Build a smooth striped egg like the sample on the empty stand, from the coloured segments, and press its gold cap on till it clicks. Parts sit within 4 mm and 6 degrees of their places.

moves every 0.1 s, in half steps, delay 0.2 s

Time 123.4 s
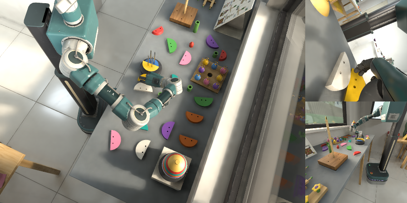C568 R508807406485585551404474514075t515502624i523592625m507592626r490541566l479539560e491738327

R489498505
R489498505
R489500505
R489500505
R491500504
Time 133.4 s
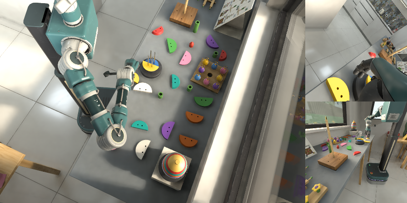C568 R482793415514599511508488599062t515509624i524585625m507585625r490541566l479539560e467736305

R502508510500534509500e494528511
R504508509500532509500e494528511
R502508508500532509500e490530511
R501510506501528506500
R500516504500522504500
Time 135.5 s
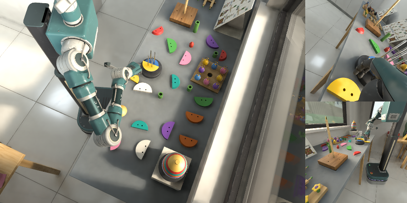C568 R484804417504600506554492584062t515509624i524585625m507585625r490541566l479539560e460752311

R497510503
R497510503
R498508501
R498508501
R498508501
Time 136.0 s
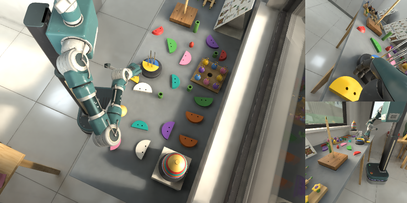C568 R484807417504600506554492584062t515509624i524585625m507585625r490541566l479539560e460753311

hold
R499504503
hold
R498502501
R498502501
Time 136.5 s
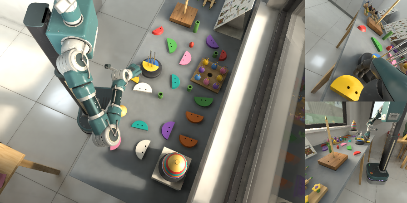C568 R484809416504600506554492584062t515509624i524585625m507585625r490541566l479539560e459754311

hold
hold
hold
Rt500505500i500495500m500495500
Ri500490500
Ri500495500m500495500
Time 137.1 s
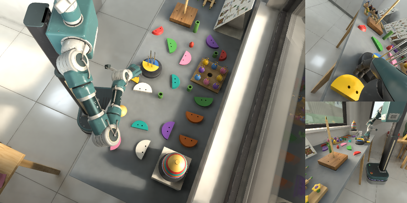C568 R484809416504600506554492584060t515509624i524584625m506585626r490541566l479539560e459754311

Rt500504500i500495500m500495500
Rt500504500m500495500
Rt500504500
Rt500502500m500499500
Rt500506499i500497499m500498499r500500498l500500498
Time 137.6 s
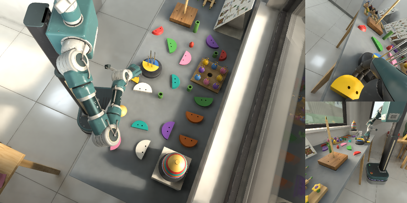C568 R484809416504600506554492584048t515514625i524577626m506577626r490541566l479539560e459754311

Rt501510499i500495499m500496499r500500497
Rl501500497
Rt501510499i499494500m500494499r500500497
Rr500500497l501501497
hold
Rr500500497l500500498
Rm500496499l500500498
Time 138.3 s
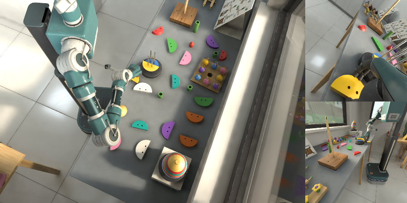C568 R484809416504600506554492584046t515515624i524576626m507576625r490541562l479539556e459754311

Ri500495499m500496499r500501497l500500498
Rt500505499i500496499m500497499
Rt500504500i500497500m500498500l500501499
Rt500503500i500498500r500501501l500501501
Rt500503500m500499500r500500502l500500502
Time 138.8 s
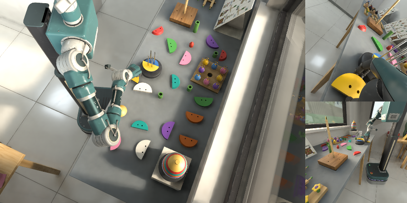C568 R484809416504600506554492584042t515517624i524574625m507574625r490541558l479540553e459754311

Rt500502500i500499500r500500503l500499503
Rr500499503l500499503
Rr500499503
Rt500502500l500500502
Rr500500502
Rm499500500
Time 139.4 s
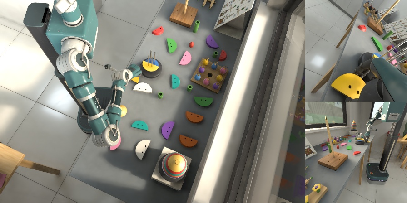C568 R484809416504600506554492584044t515516625i524574626m507574625r490540563l478540557e459754311

hold
Rt500507499i500497499m500498500
Rt500510498i500495499m500496499r500500498l501500498
Rr500500497
Rt500510499i499495499m500495499l501501498
Rt501509499r500500497l500500498
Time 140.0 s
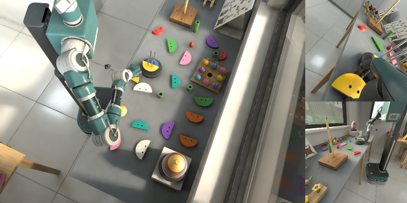C568 R484809416504600506554492584042t515518624i524574625m506574625r490541562l479540556e459754311

Rl500500498
Rm500496499r500500497l500500498
hold
Rr500501497l500501498
hold
hold
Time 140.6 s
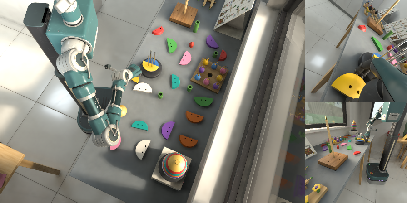C568 R484809416504600506554492584041t515517624i524574625m506574625r490541557l479541552e459754311

R499486503
R501470502r499501499l500501499
R506458495498498501500
R517450488
R536450473495496502500
R552450459491494504500e527426472
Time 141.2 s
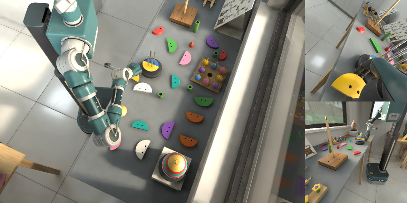C568 R485804416504600506554493584041t515517624i524574625m506574625r490542556l478542551e461752310

R556442459491494504500e529422476
R549430469491494504500
R535418486491494504500
R523410503489494505500
R518406510489494505500
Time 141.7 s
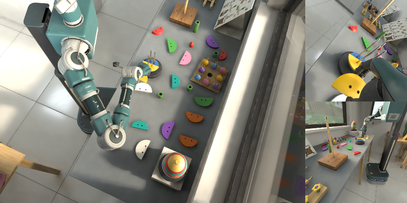C568 R498786405501600499549501587041t515517624i524574625m506574625r490542556l478542551e470732305

R517408514491494504500
R521420532491494504500
R524434553490494502500e577462557
R529460573492494502500e580474574
R528484586495496502500e575490582
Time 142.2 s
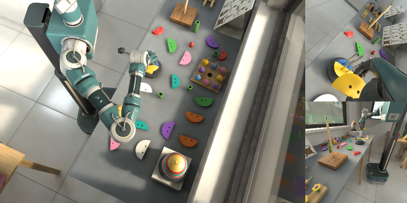C568 R503764409497600491545509589041t515517624i524574625m506574625r490542556l478542551e482722311

R528498590496498502500e567498588
R525502590497498499500
R519512570497498499500
R513524549
R506532523
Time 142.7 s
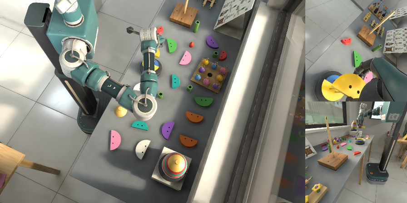C568 R512759432496599485541515590041t515517624i524574625m506574625r490542556l478542551e504719337

R501530506
R498518501
hold
hold
hold
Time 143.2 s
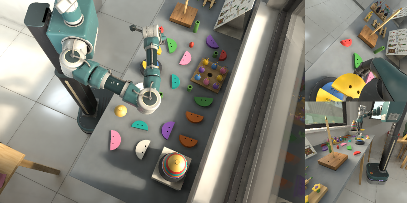C568 R514766436496599485541516590041t515517624i524574625m506574625r490542556l478542551e504723340

hold
R496500502
R496502502498498501500
R496504500
R496504502
R496504502
hold
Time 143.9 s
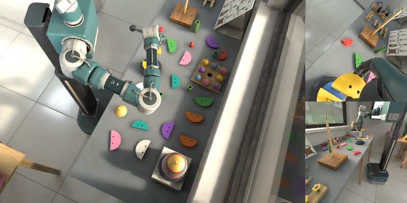C568 R513766436496599484540516590041t515517624i524574625m506574625r490542556l478542551e504723340

R498502501
R498502501
R497502503
R497504503
hold
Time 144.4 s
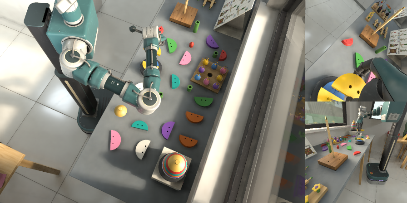C568 R513767436496599484540516590041t515517624i524574625m506574625r490542556l478542551e504723340

R498502501
R499504503
R499504503
R499504503
R498504501
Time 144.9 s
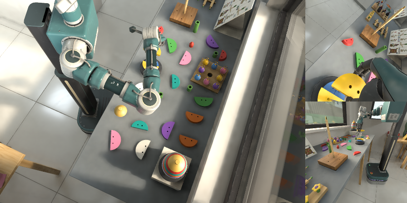C568 R513768436496599484540516590041t515517624i524574625m506574625r490542556l478542551e504724340

R496504502
R496504502
R497506503
R499508503
R499508503
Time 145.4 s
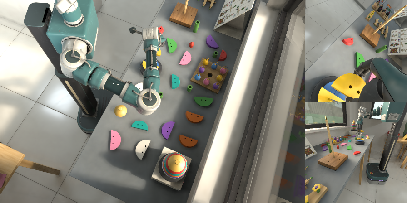C568 R513770436496599484540516590041t515517624i524573625m506574625r490542556l478542551e504725340

R496506502
R496506502502500499500
R498508501
R498508501502500499500
R496508502504500498500
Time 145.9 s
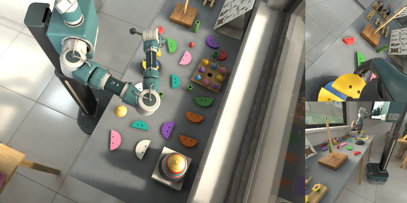C568 R513771436496599485540516590041t515517624i523573625m506574625r490542556l478542551e503726340

R496508502504500498500
R498508501504500498500
R498508501
R496506502502500499500
hold
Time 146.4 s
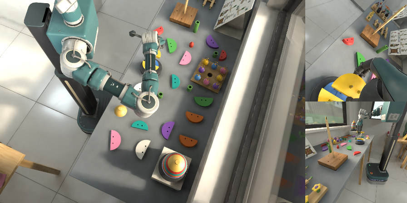C568 R513774436497599487540513591041t515517624i523573625m506574625r490542556l478542551e502728338

hold
R499500503
hold
Rt500507499i500496499m500497499r500501500
Rt500502500i500499500m500499500
Rt500499500i500501500m500501500r500499500
Rt500499500i500502500m500501500r500499500
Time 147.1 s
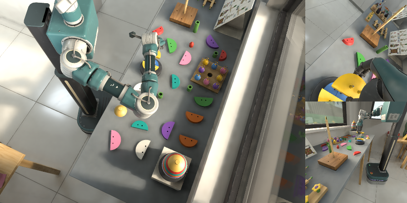C568 R513775436498599488540512591041t515517624i524573625m506574625r490542556l478542551e501729337

Rt500498500i500502500m500502500
Rt500498500i500503500m500503500
Rt500495500i500506500m500507500r500500501l500499501
Rt500494500i500507500m500508500r500498503
Rt500496500i500506500r500499506l501498505
